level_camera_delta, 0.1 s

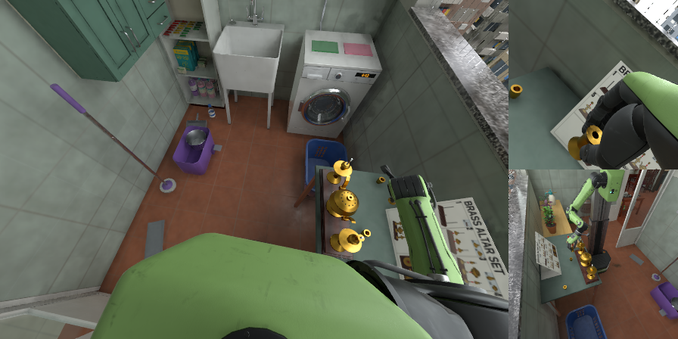R 538 615 204, 11 99 0, 98 -11 14, 9, tips 15 33 124, 23 59 125, 6 55 125, -10 43 56. Base. Camera 932, 0 88 48, 100 0 0

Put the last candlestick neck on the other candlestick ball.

R498499501500500500491t501515495i498490496m500495498r500500500 B500500555
